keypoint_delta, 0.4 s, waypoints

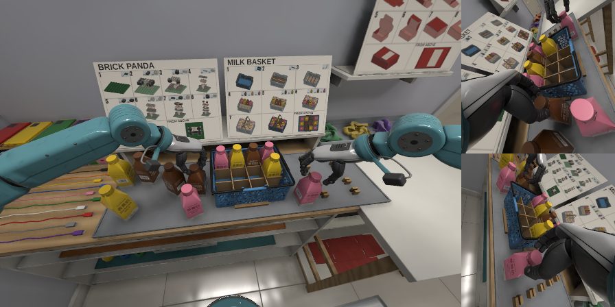R 256 371 286, 0 100 0, -79 0 61, 46, tips 15 16 125, 21 77 125, 4 77 125. L -115 372 322, 0 100 0, -78 0 -62, 25, tips 15 -25 124, 21 -66 126, 4 -65 126. Camera 513, 0 69 72, 100 0 0

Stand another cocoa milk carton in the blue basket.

R500500500503500497496500503t500500500i500500500m500499500 L497476500514499511487499489t502475493i499518494m501508497
